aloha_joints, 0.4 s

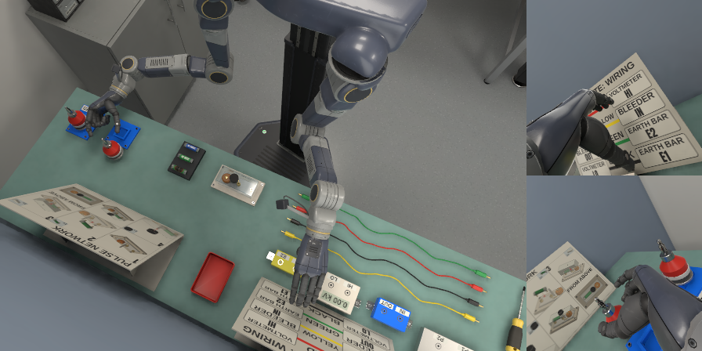R joints 47 8 8 75 82 -62 -14, 495 -400 104, 67 70 -24, 73 -69 4, 47, tips 15 5 124, 15 89 125, 7 44 74, -10 41 66, -22 40 60. L joints -42 15 75 115 5 -54 -20, 505 381 198, 46 19 -87, -80 -33 -50, 96, tips 15 12 123, 21 -106 124, 4 -106 125, -13 -107 122, -28 -104 102. Torso joints 635. Base. Camera 606 364 1181, -26 -22 -94, -60 80 -2
[-0.733, 0.261, 1.317, 2.006, 0.084, -0.938, -0.356, 1.00, 0.015, 0.012, 0.123, 0.021, -0.106, 0.124, 0.004, -0.106, 0.125, -0.013, -0.107, 0.122, -0.028, -0.104, 0.102, 0.823, 0.139, 0.134, 1.303, 1.431, -1.090, -0.242, 0.49, 0.015, 0.005, 0.124, 0.015, 0.089, 0.125, 0.007, 0.044, 0.074, -0.010, 0.041, 0.066, -0.022, 0.040, 0.060, 0.635, 0.000, 0.000, 0.000]

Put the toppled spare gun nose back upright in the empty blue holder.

[-0.733, 0.261, 1.317, 2.006, 0.084, -0.939, -0.356, 1.00, 0.015, 0.012, 0.123, 0.021, -0.106, 0.124, 0.004, -0.106, 0.125, -0.013, -0.107, 0.122, -0.028, -0.104, 0.102, 0.858, 0.237, 0.113, 1.357, 1.265, -1.253, -0.299, 0.49, 0.015, 0.004, 0.124, 0.015, 0.089, 0.125, 0.007, 0.044, 0.073, -0.010, 0.041, 0.065, -0.022, 0.040, 0.060, 0.635, 0.000, 0.000, 0.000]
